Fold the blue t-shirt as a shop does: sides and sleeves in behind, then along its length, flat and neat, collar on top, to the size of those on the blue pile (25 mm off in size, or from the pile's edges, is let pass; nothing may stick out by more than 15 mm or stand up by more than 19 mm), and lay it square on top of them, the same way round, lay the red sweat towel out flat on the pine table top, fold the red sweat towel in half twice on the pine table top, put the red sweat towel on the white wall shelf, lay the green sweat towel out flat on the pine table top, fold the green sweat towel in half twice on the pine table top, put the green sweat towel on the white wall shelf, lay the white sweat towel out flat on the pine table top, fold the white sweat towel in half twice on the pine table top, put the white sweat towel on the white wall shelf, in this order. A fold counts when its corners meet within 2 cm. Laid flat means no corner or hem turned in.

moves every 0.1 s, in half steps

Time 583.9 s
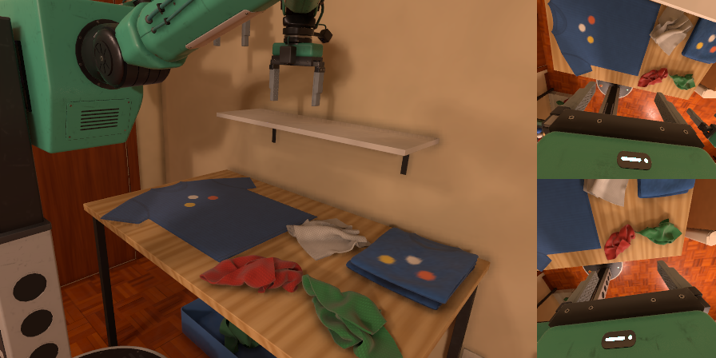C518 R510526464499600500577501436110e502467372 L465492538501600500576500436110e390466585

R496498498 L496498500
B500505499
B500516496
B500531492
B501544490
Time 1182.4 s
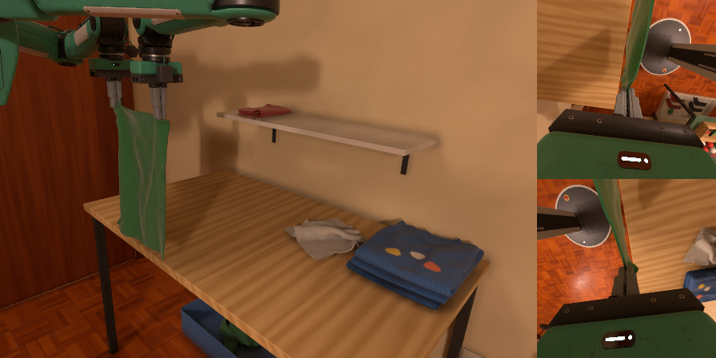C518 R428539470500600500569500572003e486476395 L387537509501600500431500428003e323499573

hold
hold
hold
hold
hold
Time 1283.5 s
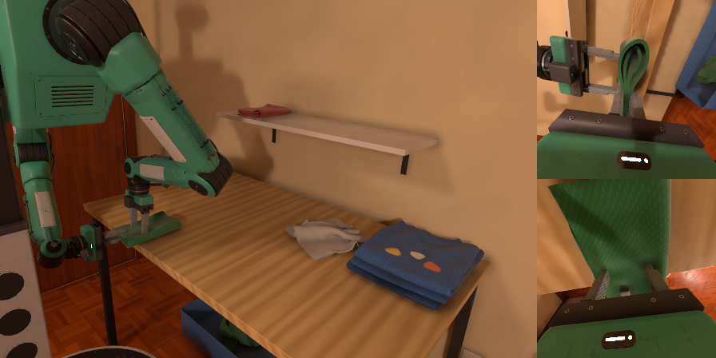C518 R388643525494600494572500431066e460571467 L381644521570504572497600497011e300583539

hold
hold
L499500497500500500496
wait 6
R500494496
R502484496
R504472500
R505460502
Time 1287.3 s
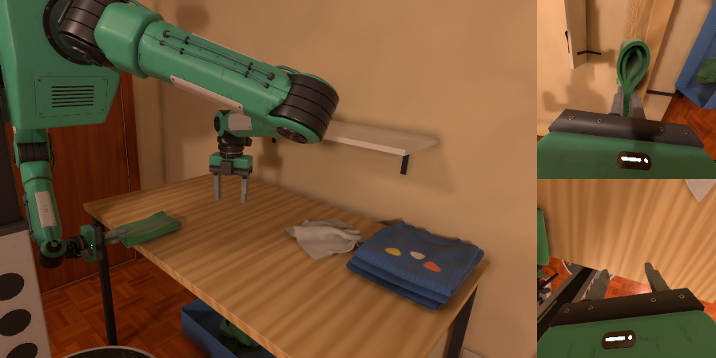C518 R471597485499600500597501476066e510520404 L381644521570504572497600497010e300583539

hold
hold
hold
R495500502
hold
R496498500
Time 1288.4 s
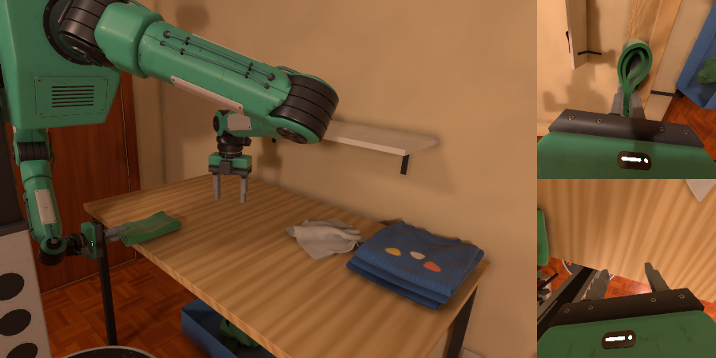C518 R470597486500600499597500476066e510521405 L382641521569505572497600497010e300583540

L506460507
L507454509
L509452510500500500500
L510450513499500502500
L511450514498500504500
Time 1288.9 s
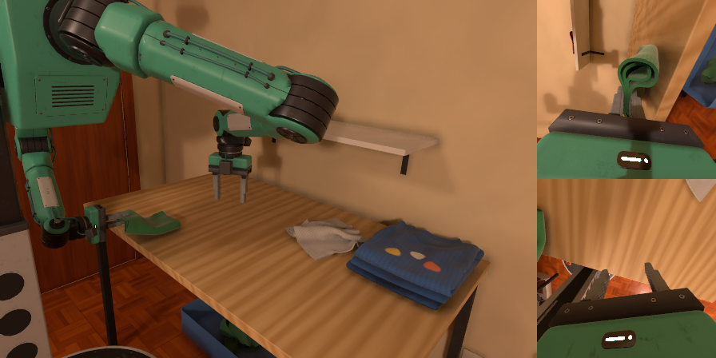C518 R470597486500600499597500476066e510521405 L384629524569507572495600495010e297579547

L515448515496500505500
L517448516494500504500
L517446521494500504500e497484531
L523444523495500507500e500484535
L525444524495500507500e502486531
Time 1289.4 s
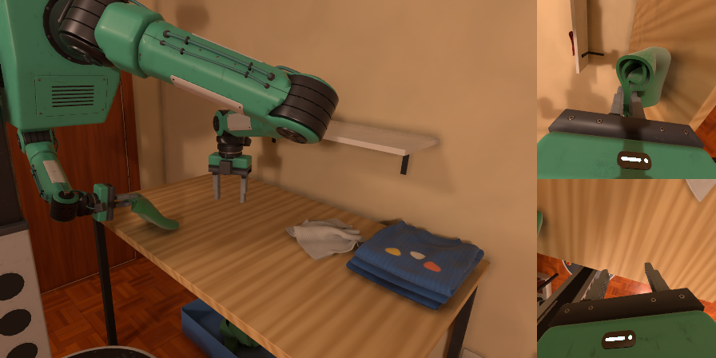C518 R470597486500600499597500476066e510521405 L390614530568515572489599489010e295575555

L525444524493500506500
L525444528494500504500
L527444529496500505500
L530446531497500503500
L532448531497500503500
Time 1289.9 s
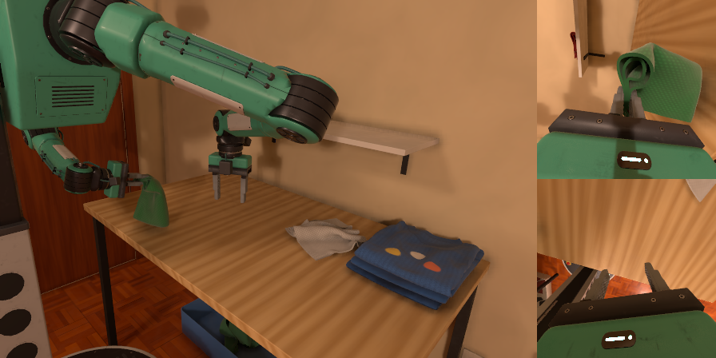C518 R470597486500600499597500476066e510521404 L398599538567522571485598484010e296572562

L534448532497500503500e520490528
L535446535497500503500e526488531
L536448538497500503500
L539448536497500503500
L539446536497500503500
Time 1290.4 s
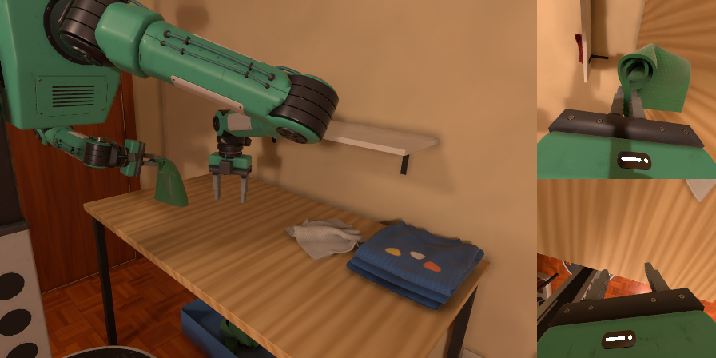C518 R470597486500600499597500476066e510521404 L409585548567526570482597481010e301569569

L538442538
L540442539499500502500e537486531
L543442541499500502500
L544440543497500501500
L545438546497500501500
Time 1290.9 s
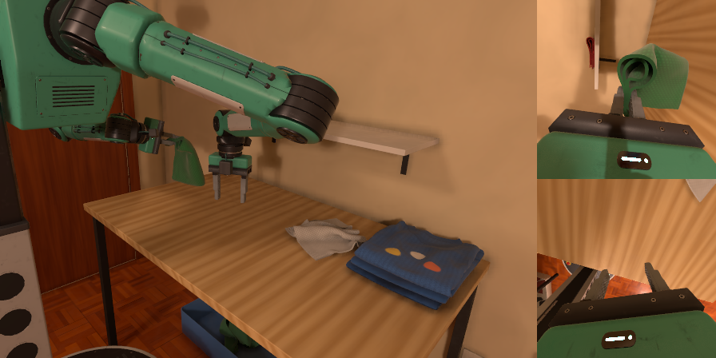C518 R470597486500600499597500476066e510521404 L421569559566528569480596480010e311565577

L544440545
L544438543499500502500e549478532
L545438542e551474533
L545436542497500501500e548474530
L543436541e547474527
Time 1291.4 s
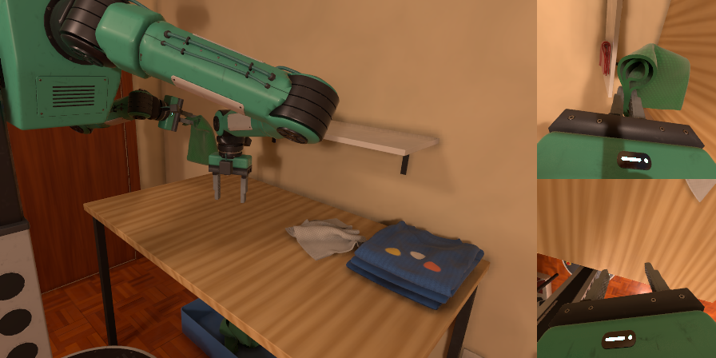C518 R470597486500600499597500476066e510521404 L434552571566530569479596479010e323559585

L541434540e548472525
L539434536499500502500
L534434532
L533432530
L530432526
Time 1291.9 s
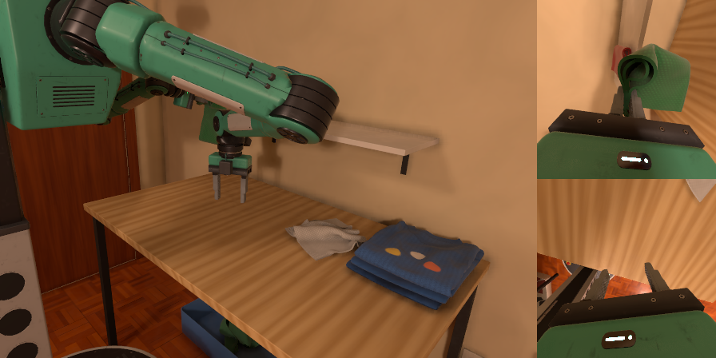C518 R470597486500600499597500476066e510521404 L445535581566531569479595478010e336552591

L530430526
L529430524
L527430523e544460519
L524432519
L518444514
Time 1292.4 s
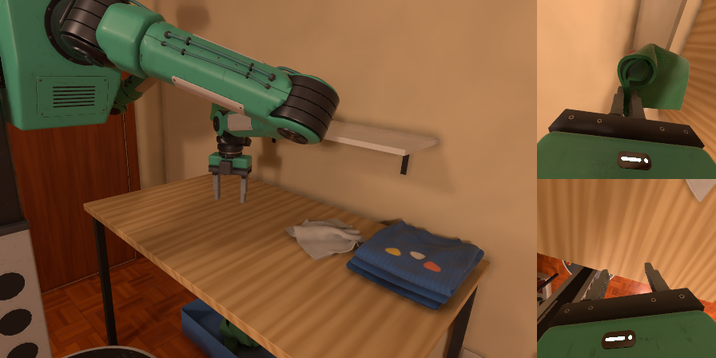C518 R470597486500600499597500476066e510521404 L453516587566531569479595478010e348543596

L511458509
L505476504
hold
hold
hold
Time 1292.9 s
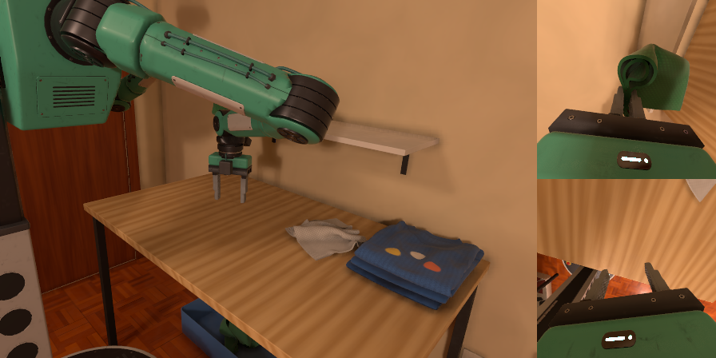C518 R470597486500600499597500476066e510521404 L454512588566530569479595478010e351540596

hold
hold
L493500501
hold
hold
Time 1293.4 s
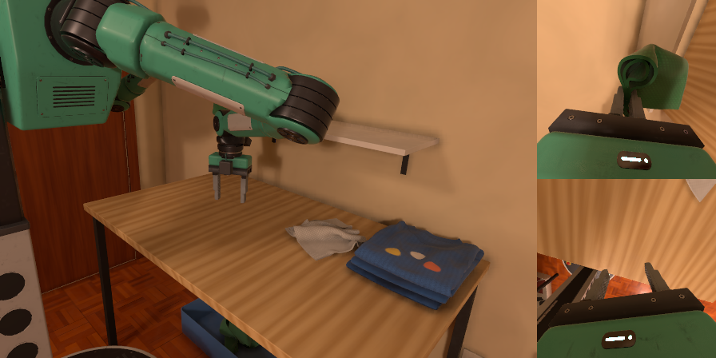C518 R470597486500600499597500476066e510521404 L454513588566530569479595478010e350540597

hold
hold
hold
L496496498
R498486499e502486505 L496486498e502486501
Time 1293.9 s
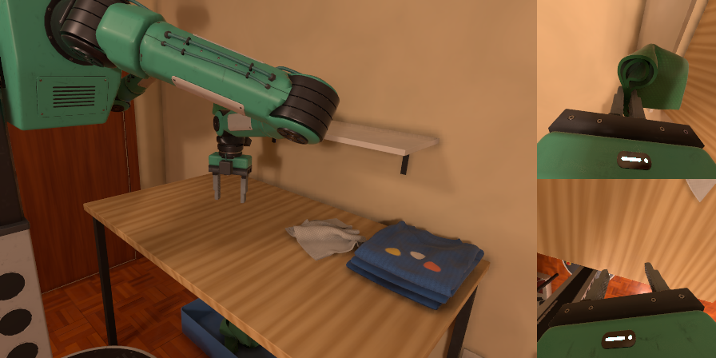C518 R470597486499600499597500476066e510521404 L454512588566530569479595478010e350540597

R498470499e502470505 L498470499e502472501
R498456499e501460503 L496456498e503460499
R496452498e501458503 L496452498e503456499
R496454498e500458504 L496456498e500458500
R497466501e500464504 L496468500e496464498
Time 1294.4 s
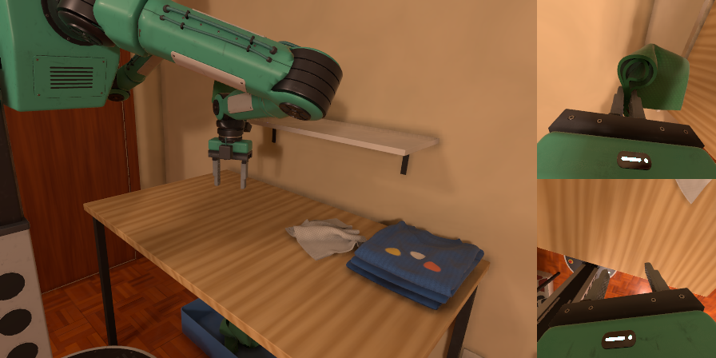C518 R470586486500600499597500476066e510510404 L454501588566530569479595478010e351530597

R497484501e500480504 L497484501e496480498
R498496499 Le498494499
hold
L496496498
hold
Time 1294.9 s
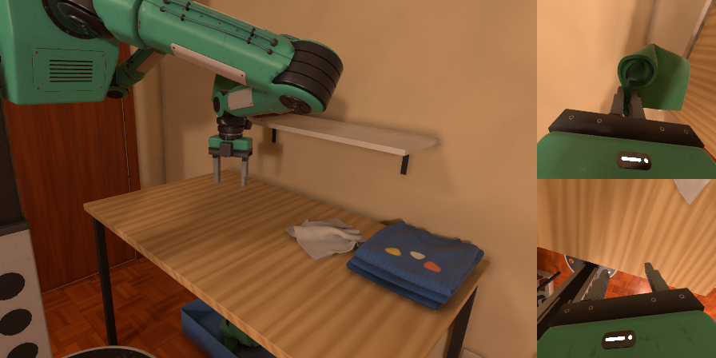C518 R470585486499600499597500476066e510508405 L454500588566530569479595478010e350527596

hold
hold
B500495500
B500484500
B499469500
B499457501
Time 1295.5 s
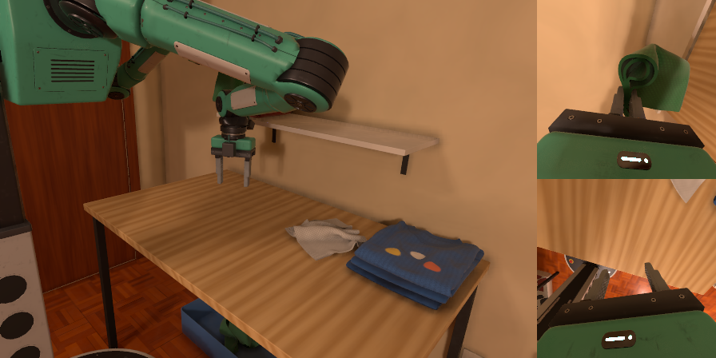C518 R474585482500600499597500476066e515508400 L457500585566530569479595478010e355527592

B499448501
B499444500
B499447500
B499455500
B499468500
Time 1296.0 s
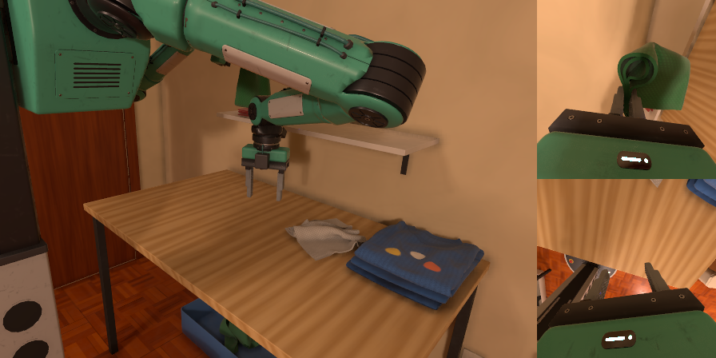C518 R496585461499600500597501476066e535508380 L479500562566530569478595479010e374527572

B500481500
hold
hold
hold
hold
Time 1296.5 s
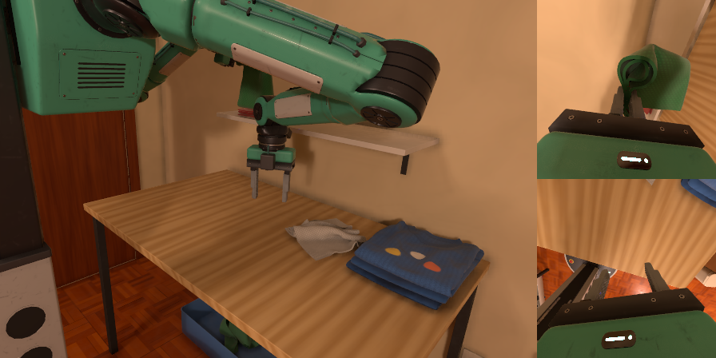C518 R497585459500600499597500477066e538508378 L481500561566530569479595478010e377527569

hold
hold
hold
hold
hold
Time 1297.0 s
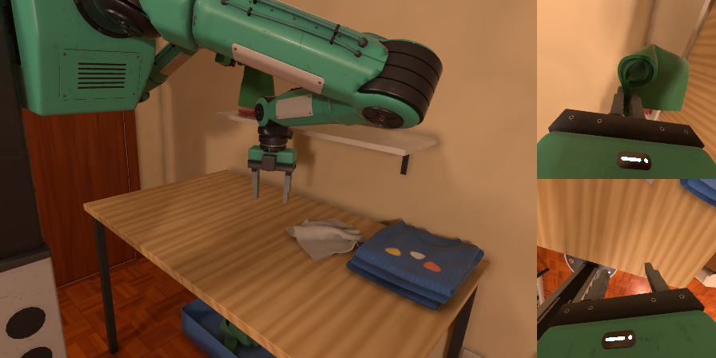C518 R498585458499600499597500476066e538508377 L482500560566530569479595478010e378527569

hold
hold
hold
hold
hold
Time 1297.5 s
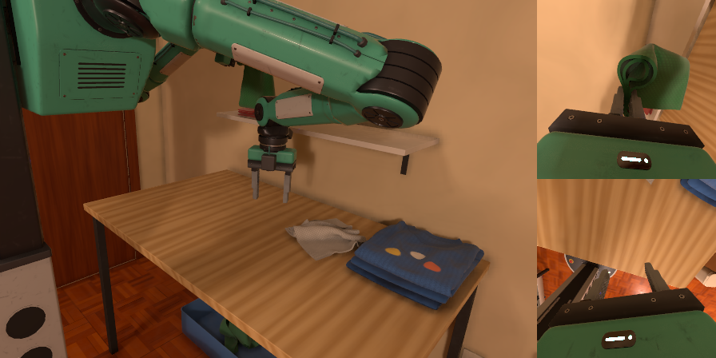C518 R498585458500600499597500476066e538508377 L481500560566530569479595478010e378527569

hold
hold
hold
hold
hold
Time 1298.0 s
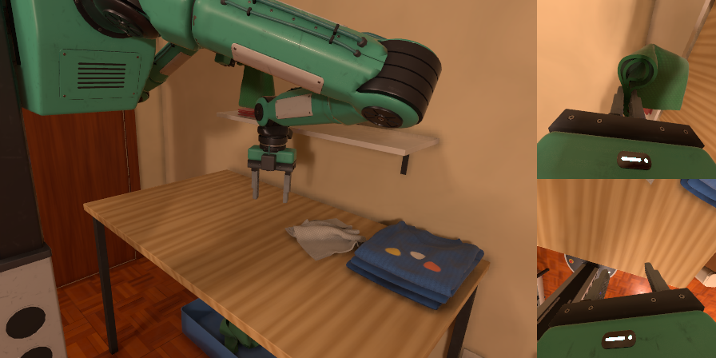C518 R498585458500600499597500476066e538508377 L481500560566530569479595478010e378527569

hold
L510498513
L526498526500502500500
L539498541500504500500
L549500552498506499500
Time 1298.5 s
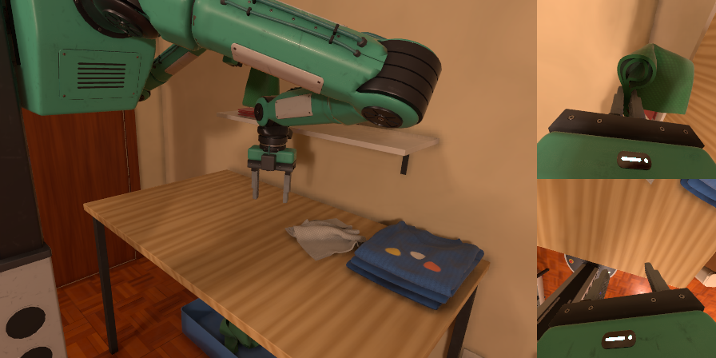C518 R498585458500600499597500476066e538508377 L489500567567530568478595479010e379526569

L552500555498506499500
L552498555500506500500
L550496555500506500500
L550498555
L549498552500504500500
